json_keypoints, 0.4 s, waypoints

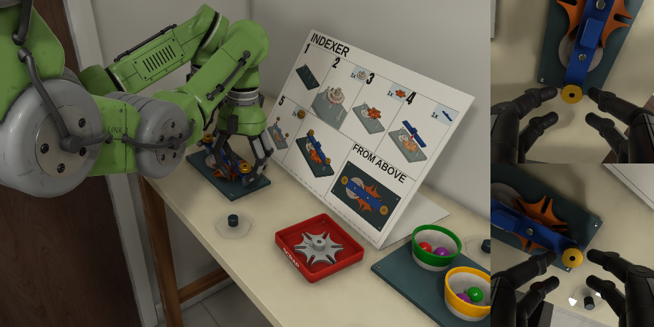R 468 26 60, -7 -4 -100, 51 -86 0, 35, tips 18 -25 146, 18 26 146, -18 25 146, -18 -25 146. L 477 200 60, -4 13 -99, -97 -26 0, 35, tips 18 25 146, 18 -26 146, -18 -25 146, -18 25 146. Base. Camera 63 -575 569, 47 68 -56, 82 -58 -1
{"right": {"points": [475.8, 30.6, 179.3, 453.5, 49.6, 59.8, 481.6, 2.4, 59.6], "thumb": [18.5, -25.4, 146.4], "index": [18.4, 25.5, 146.3], "middle": [-18.4, 25.2, 146.5], "ring": [-18.4, -24.9, 146.3]}, "left": {"points": [482.0, 184.0, 178.8, 450.7, 193.0, 60.1, 504.0, 207.3, 60.0], "thumb": [18.1, 25.4, 146.5], "index": [18.4, -25.8, 146.2], "middle": [-18.4, -25.3, 146.5], "ring": [-18.4, 25.1, 146.4]}, "base": [0.0, 0.0, 0.000]}

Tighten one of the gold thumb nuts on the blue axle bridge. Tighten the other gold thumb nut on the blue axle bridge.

{"right": {"points": [478.6, 27.9, 179.1, 449.5, 32.8, 59.6, 497.8, 6.8, 59.4], "thumb": [18.5, -25.2, 146.4], "index": [18.4, 25.3, 146.3], "middle": [-18.4, 25.3, 146.4], "ring": [-18.4, -25.2, 146.3]}, "left": {"points": [482.0, 184.3, 179.3, 450.5, 175.8, 60.5, 489.0, 215.7, 60.4], "thumb": [18.1, 25.7, 146.5], "index": [18.4, -25.9, 146.2], "ring": [-18.4, 25.4, 146.4]}}
